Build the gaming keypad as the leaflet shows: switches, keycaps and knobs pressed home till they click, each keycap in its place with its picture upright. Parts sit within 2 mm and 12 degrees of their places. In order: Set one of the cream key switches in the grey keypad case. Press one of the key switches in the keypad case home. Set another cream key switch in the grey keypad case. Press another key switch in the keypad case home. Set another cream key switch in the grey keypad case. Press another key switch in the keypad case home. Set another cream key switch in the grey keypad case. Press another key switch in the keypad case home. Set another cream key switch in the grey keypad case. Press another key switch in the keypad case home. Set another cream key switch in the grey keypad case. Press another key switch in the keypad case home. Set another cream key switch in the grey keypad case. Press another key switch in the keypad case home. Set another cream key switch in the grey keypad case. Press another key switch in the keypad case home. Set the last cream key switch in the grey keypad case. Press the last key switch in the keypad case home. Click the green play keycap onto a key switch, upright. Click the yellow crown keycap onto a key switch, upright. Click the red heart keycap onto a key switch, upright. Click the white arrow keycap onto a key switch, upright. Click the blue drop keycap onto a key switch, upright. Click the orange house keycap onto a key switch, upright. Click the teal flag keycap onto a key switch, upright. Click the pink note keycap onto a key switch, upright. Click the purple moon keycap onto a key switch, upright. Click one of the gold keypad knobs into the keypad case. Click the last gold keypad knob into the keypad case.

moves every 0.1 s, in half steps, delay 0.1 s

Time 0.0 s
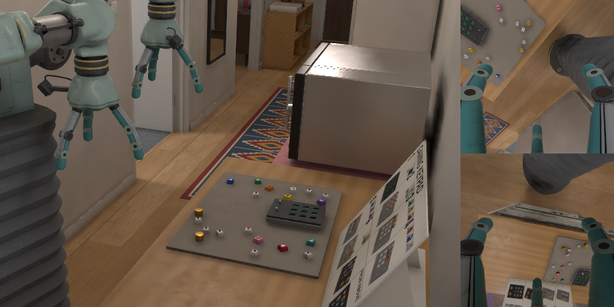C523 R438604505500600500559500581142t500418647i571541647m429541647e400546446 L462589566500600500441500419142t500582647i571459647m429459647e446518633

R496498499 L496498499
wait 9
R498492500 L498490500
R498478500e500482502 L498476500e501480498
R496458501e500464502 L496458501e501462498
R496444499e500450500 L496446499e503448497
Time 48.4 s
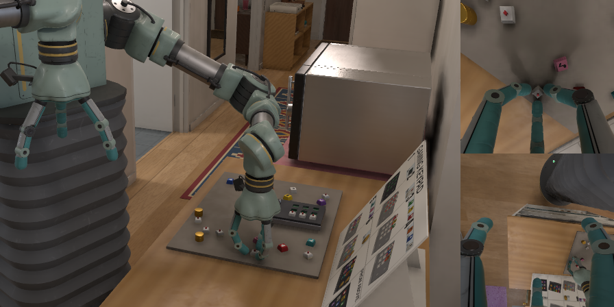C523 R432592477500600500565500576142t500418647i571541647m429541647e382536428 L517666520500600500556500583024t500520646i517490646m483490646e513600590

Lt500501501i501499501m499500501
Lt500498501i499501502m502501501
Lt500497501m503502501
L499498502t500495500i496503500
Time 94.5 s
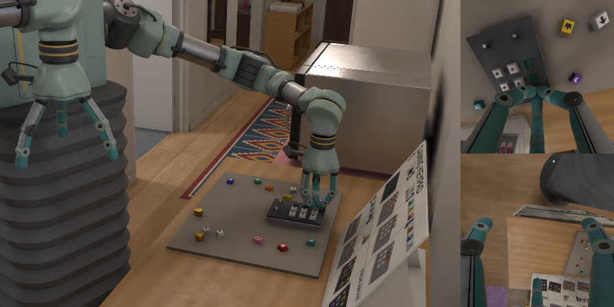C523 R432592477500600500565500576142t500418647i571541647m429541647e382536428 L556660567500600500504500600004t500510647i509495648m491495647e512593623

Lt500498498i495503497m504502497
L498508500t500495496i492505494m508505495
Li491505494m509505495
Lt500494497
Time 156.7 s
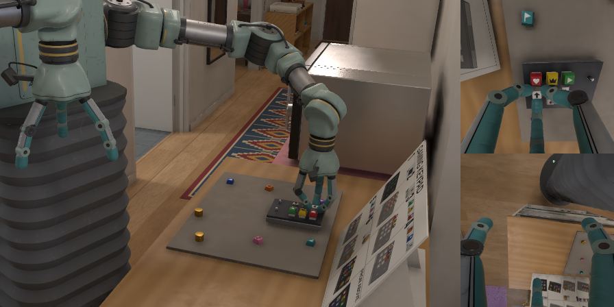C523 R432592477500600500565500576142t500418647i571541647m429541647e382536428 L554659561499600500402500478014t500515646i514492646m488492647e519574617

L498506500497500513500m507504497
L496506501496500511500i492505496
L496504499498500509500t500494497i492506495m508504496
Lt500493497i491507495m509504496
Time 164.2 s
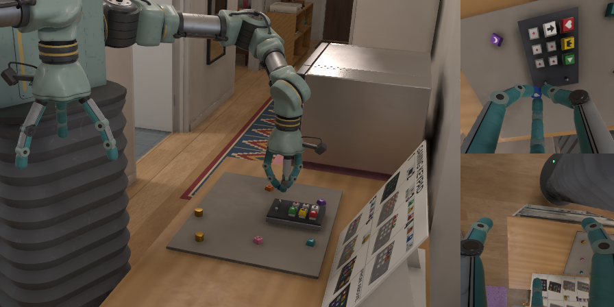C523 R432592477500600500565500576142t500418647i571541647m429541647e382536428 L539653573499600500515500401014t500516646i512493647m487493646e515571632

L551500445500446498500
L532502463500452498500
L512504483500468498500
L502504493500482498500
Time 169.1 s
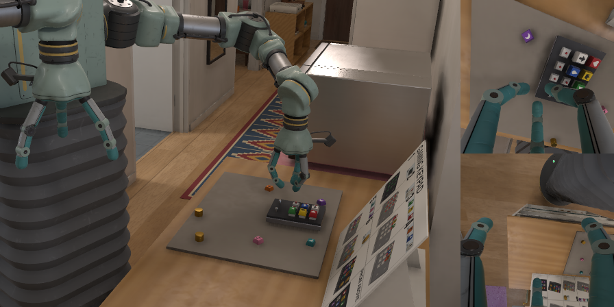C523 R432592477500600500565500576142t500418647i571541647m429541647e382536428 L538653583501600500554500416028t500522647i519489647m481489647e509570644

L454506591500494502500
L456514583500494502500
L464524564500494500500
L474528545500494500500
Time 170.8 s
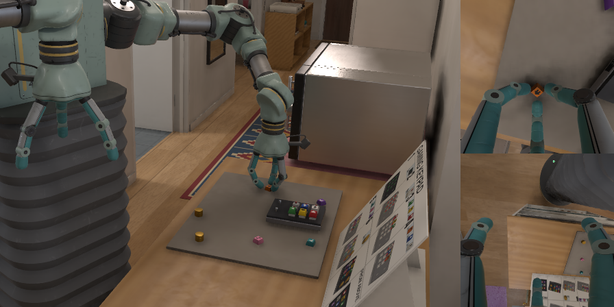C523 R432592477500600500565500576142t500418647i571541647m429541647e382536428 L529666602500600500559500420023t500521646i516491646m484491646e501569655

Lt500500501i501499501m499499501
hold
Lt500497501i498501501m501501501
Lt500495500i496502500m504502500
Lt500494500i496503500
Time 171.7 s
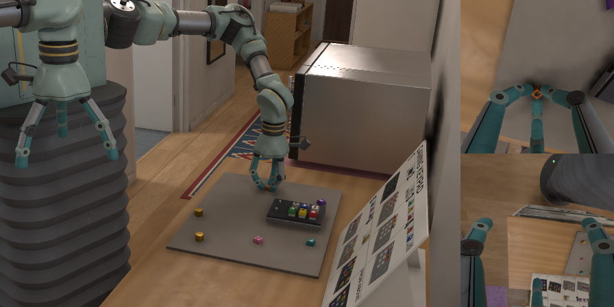C523 R432592477500600500565500576142t500418647i571541647m429541647e382536428 L529666602500600500559500420016t500515647i514492647m486492647e501569655

Lt500497498i496502498m504503498
Lt500497499
hold
hold
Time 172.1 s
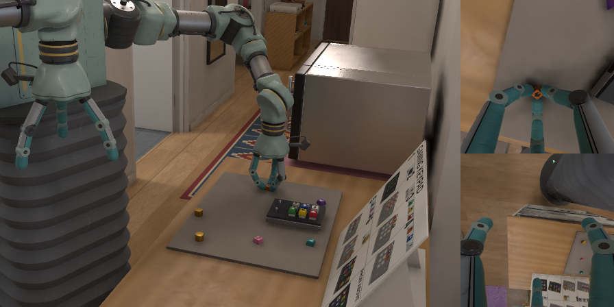C523 R432592477500600500565500576142t500418647i571541647m429541647e382536428 L529666602500600500559500420015t500515646i513492646m486492646e501569655

L498494499
L498488499
L498478499500498500500
L498468500500492500500
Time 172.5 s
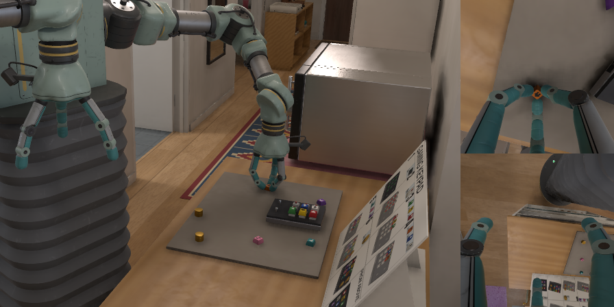C523 R432592477500600500565500576142t500418647i571541647m429541647e382536428 L529665602500600500559500420015t500515646i513492646m486492646e500569656

L501454494500474500500
L503444485500456500500
L507446468500438500500
L514456454500426500500
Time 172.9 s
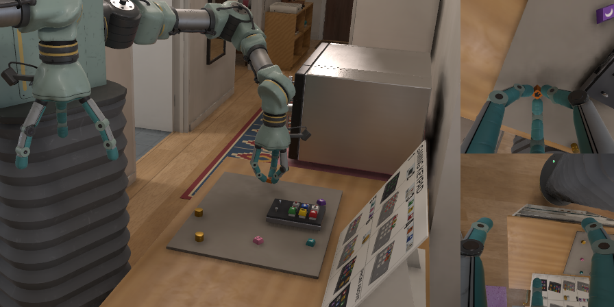C523 R432592477500600500565500576142t500418647i571541647m429541647e382536428 L530657601500600500573500432015t500515646i513492646m486492646e500567656

L519474442500420500500e535508457
L522486437502420500500
L522496435502420500500
L520500436500420500500
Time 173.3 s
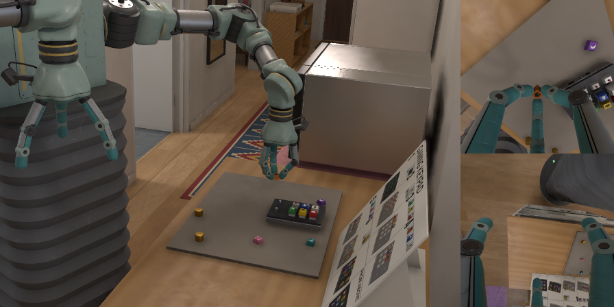C523 R432592477500600500565500576142t500418647i571541647m429541647e382536428 L534653590500600500597500476015t500515646i513492646m486492646e506569648

L518500436500420498500
L516498439500418498500
L516498439500418500500
L518496438500418500500
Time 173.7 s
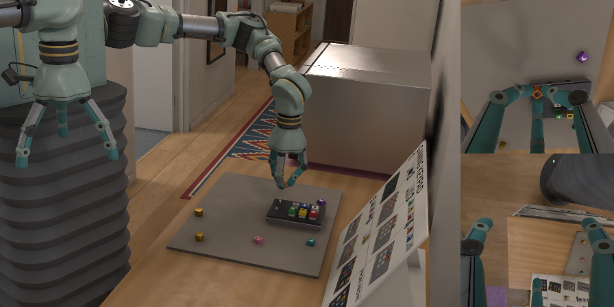C523 R432592477500600500565500576142t500418647i571541647m429541647e382536428 L537653580500600500598500521015t500515646i513492646m486492646e510572641

L519496440500420500500
L518496446500422498500
L513500458500428500500
L508502471500438500500
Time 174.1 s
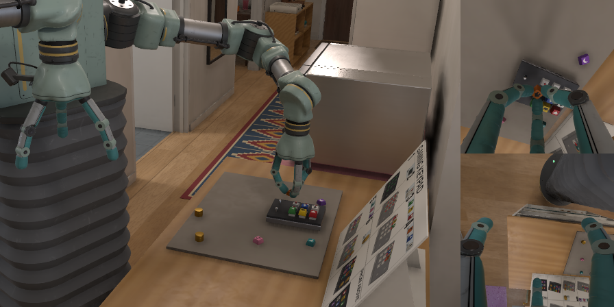C523 R432592477500600500565500576142t500418647i571541647m429541647e382536428 L541653568500600500571500571015t500515646i513492646m486492646e515577630

L503502485500458500500
L499502494500476498500
L498506499
L498508500m505502498
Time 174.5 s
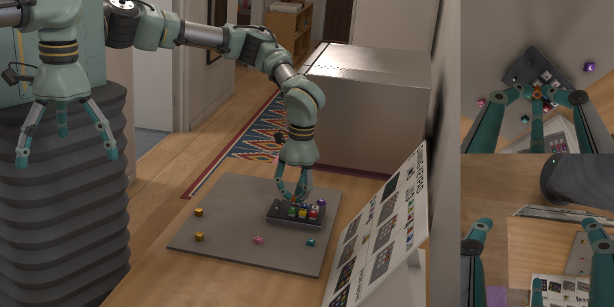C523 R432592477500600500565500576142t500418647i571541647m429541647e382536428 L542654565500600500550500586015t500515646i513492646m486492646e515578628

L498506500
L498504499
hold
hold
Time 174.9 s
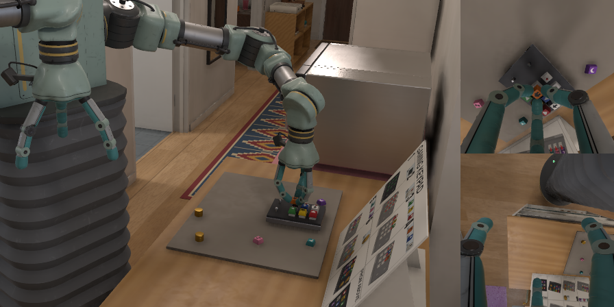C523 R432592477500600500565500576142t500418647i571541647m429541647e382536428 L543656565500600500550500587015t500515646i513492646m486492646e515579628

L496496501
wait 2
L498500500
L498502499500502500500
L496504499
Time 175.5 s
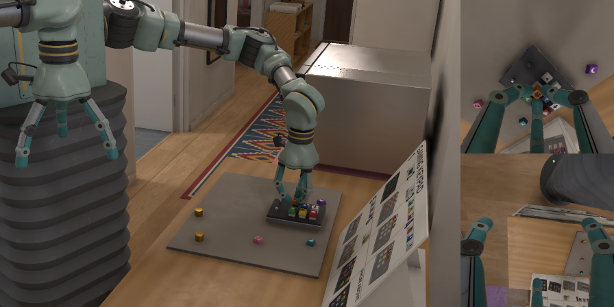C523 R432592477500600500565500576142t500418647i571541647m429541647e382536428 L543657565500600500550500586015t500515646i513492646m486492646e515579628

L496506499
L496506501
L496504501
L496502501
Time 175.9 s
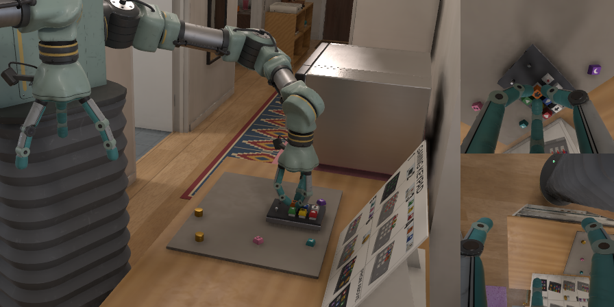C523 R432592477500600500565500576142t500418647i571541647m429541647e382536428 L542658565500600500551500586015t500515646i513492646m486492646e515580628

hold
hold
hold
L498500500495500497500t500496499i493502497m507504497
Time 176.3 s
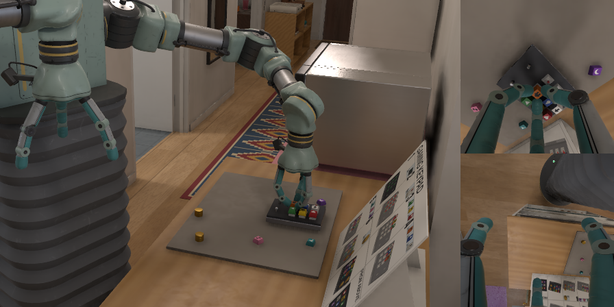C523 R432592477500600500565500576142t500418647i571541647m429541647e382536428 L542659565500600500551500586015t500515646i513492646m486492646e515580628

L498504500491500496500t500495498i492503496
L496506501488500495500
L496506501490500494500t500494498i491503496m507504497
L498506500495500495500t500493497i491504496m508504496
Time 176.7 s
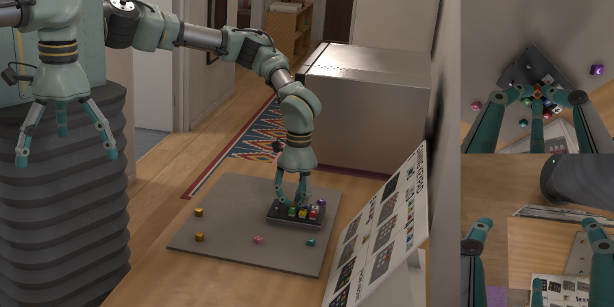C523 R432592477500600500565500576142t500418647i571541647m429541647e382536428 L542659565503600494551504586013t500515646i512492646m487493646e513581631

Li490504495m510505495
L498504499t500492497i489505495
L498504499500500500500
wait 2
L498500499
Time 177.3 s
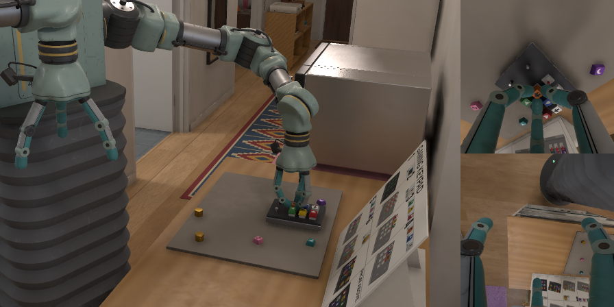C523 R432592477500600500565500576142t500418647i571541647m429541647e382536428 L542659565504600493551504586013t500514647i512493646m487492646e513581632

L498496499t500494497i492504496m507504496
L498494499t500498499i497501499m503502499
L498492499t500501500i501500500m499500500
L498486499507500504500t500502500i502499500m498499500
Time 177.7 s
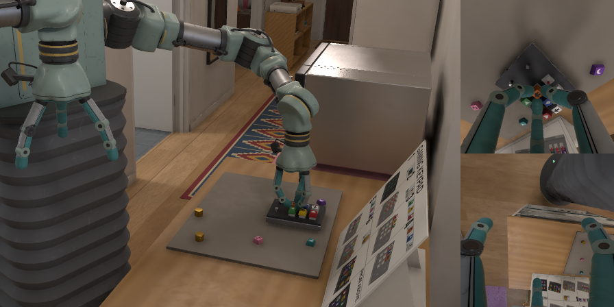C523 R432592477500600500565500576142t500418647i571541647m429541647e382536428 L542659565504600493551504586014t500515647i513492646m487492646e513581632

L497480497514500509500t500502500
L495476497514500507500
L497476497t500504500i503498500m497498500
L501474485502498501500t500505500i505497501m496498501e511488477
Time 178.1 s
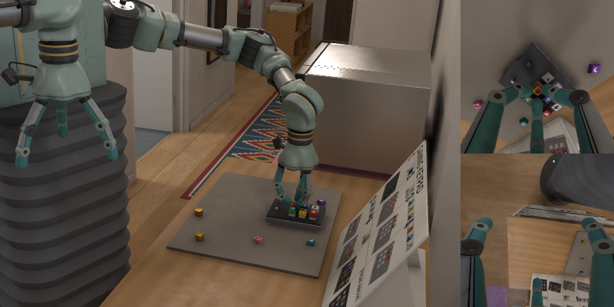C523 R432592477500600500565500576142t500418647i571541647m429541647e382536428 L542656565500600500551500586018t500517647i514492646m485491646e515579628

L505476468500496500500e515492461
L512484431500492500500m497498501
L521494400500492500500t500501500m498499500
L525504379500492500500
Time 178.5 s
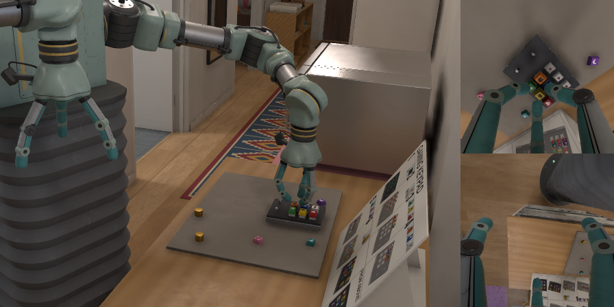C523 R432592478500600500565500576142t500418647i571541647m429541647e382536428 L544653557500600500548500588027t500522647i519489647m481489647e518579618

L525512379500492500500
L516522406500492498500
L510528440500492498500
L502526473
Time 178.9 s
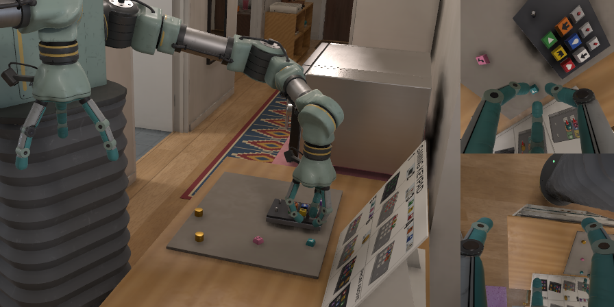C523 R432592477500600500565500576142t500418647i571541647m429541647e382536428 L548656538499600500544500590028t500522647i519489647m481489647e520582601

L498522492
L498512500
hold
hold
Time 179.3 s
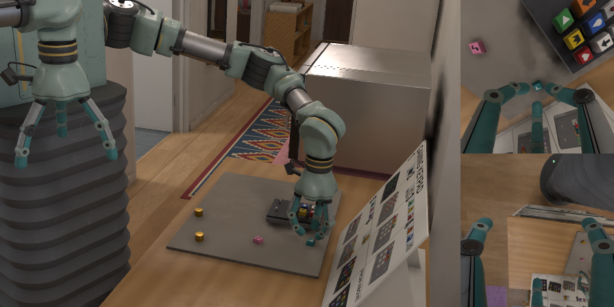C523 R432592477500600500565500576142t500418647i571541647m429541647e382536428 L549661534500600500542500591028t500522647i519489647m481489647e519585597

hold
hold
L498506499
L498516499
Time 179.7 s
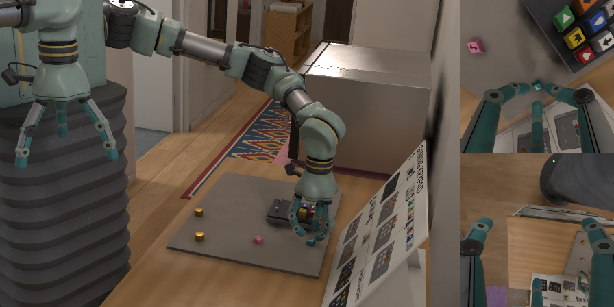C523 R432592477500600500565500576142t500418647i571541647m429541647e382536428 L549661534500600500542500591028t500522647i519489647m481489647e519585597

L498522499
L496520501t500499500i499501500
L496514501t500496498i495503498m504503498
L496508501t500498500i499501500m502501500
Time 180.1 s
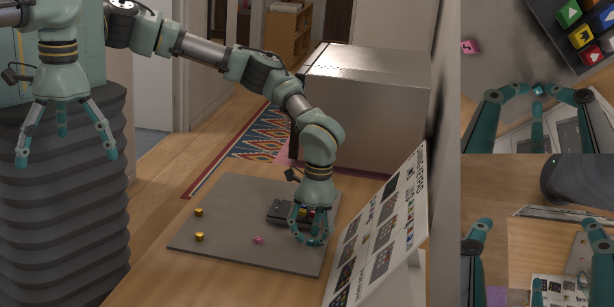C523 R432592477500600500565500576142t500418647i571541647m429541647e382536428 L549665534500600500542500591028t500522647i519489647m481489647e518588595

hold
hold
hold
L498498500t500495500i495503500m504502500
hold
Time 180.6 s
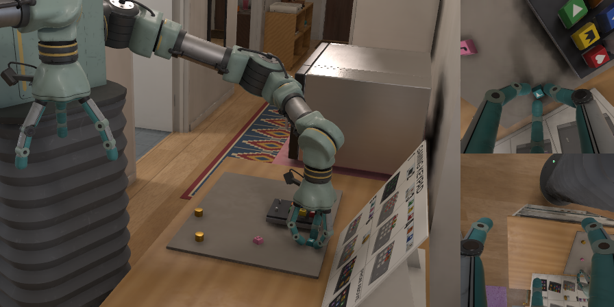C523 R432592477500600500565500576142t500418647i571541647m429541647e382536428 L549666534500600500542500591023t500519647i517490647m483490647e518588595

Lt500495500i495503500m504503500
Lt500495500i495503500m504503500
Lt500497499i496502498m503502499
Lt500497498i495503497m505502497
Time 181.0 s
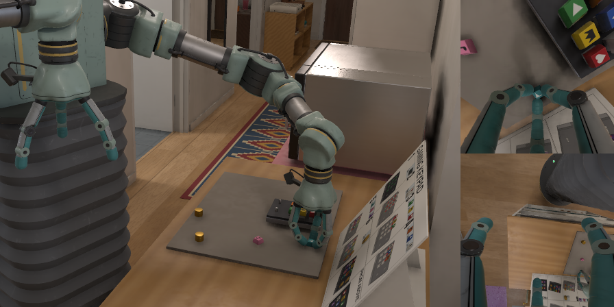C523 R432592477500600500565500576142t500418647i571541647m429541647e382536428 L549666534500600500542500591015t500515648i513493648m485492647e518588595

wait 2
Li496502498m504502498
hold
L496494501
L496490501
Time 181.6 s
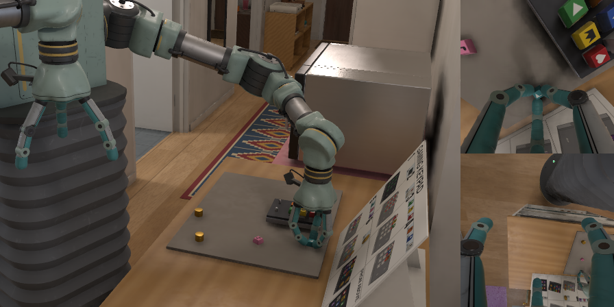C523 R432592477500600500565500576142t500418647i571541647m429541647e382536428 L549666534500600500542500591015t500515647i513493647m486492646e518588595

L496482501
L498474500
L498462509
L495448522500498500500
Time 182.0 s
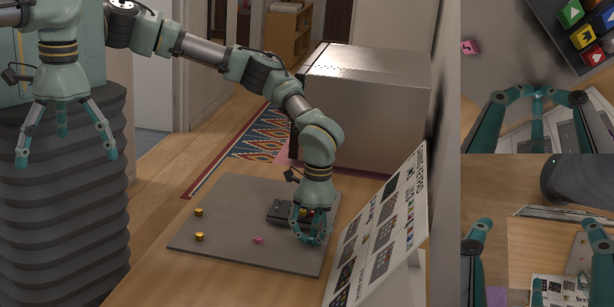C523 R432592477500600500565500576142t500418647i571541647m429541647e382536428 L549663534500600500542500591015t500515647i513493647m486492646e519586596

L492444545500496500500
L489450573500494500500
L486464598500492500500
L482482613500492502500
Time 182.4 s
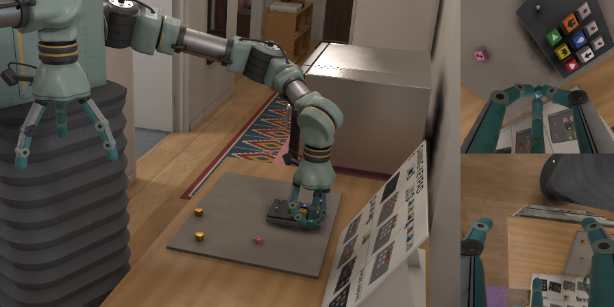C523 R432592477500600500565500576142t500418647i571541647m429541647e382536428 L548655541500600500540500592015t500515647i513493647m486492646e520582605

L480494616500492502500
L481498609500494502500
L483498592500494500500
L487500565500494500500
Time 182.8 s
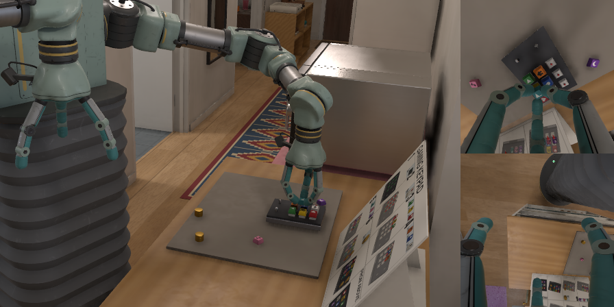C523 R432592477500600500565500576142t500418647i571541647m429541647e382536428 L545653564500600500535500594015t500515647i513493647m486492646e515578628

L488502538
L493504514
L495506503
L496508499
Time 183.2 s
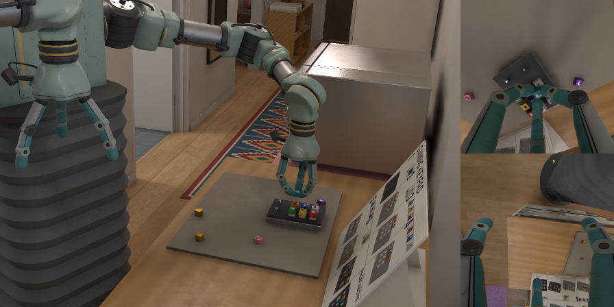C523 R432592477500600500565500576142t500418647i571541647m429541647e382536428 L544654571500600500533500594015t500515647i513493647m486492646e513578632

L498508500
L498506500
hold
L496500501
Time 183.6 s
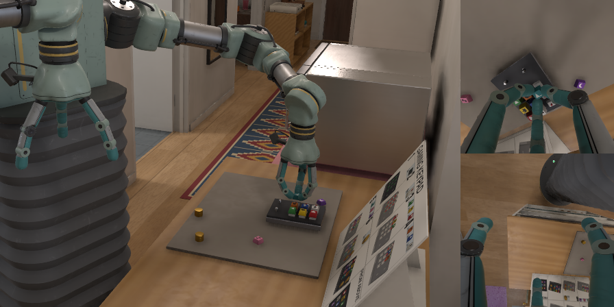C523 R432592477500600500565500576142t500418647i571541647m429541647e382536428 L544656571500600500533500594015t500515647i513493647m486492646e513579632

L496498501
hold
hold
L498500500
L498502500
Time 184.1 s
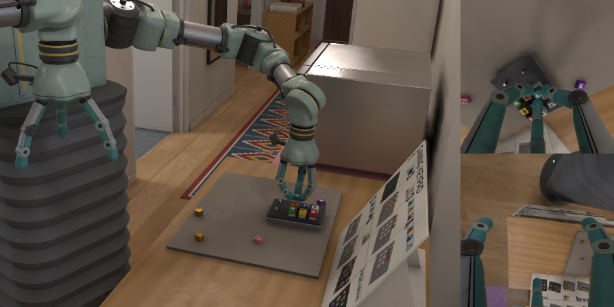C523 R432592477500600500565500576142t500418647i571541647m429541647e382536428 L544656571500600500533500594015t500515647i513493647m486492646e513579632

L498504500
L498506499
L498506500
L498506500
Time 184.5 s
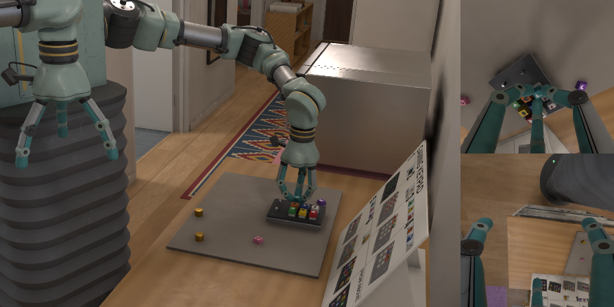C523 R432592477500600500565500576142t500418647i571541647m429541647e382536428 L544658571500600500533500594015t500515647i513493647m486492646e513579632

hold
L496500501
hold
L496498501i495501498
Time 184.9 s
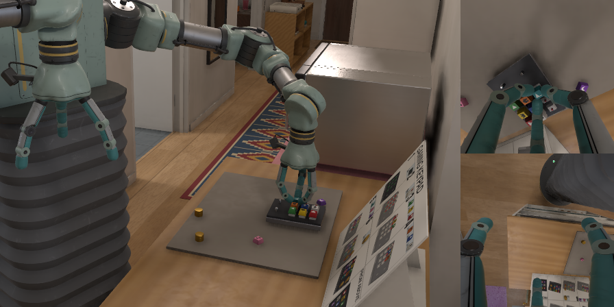C523 R432592477500600500565500576142t500418647i571541647m429541647e382536428 L544659571500600500533500594015t500515647i513493647m486492646e513580632

hold
hold
L496500501497500497500t500494497i492504495m508503496
L496504501492500494500t500492496i489506494m511505495
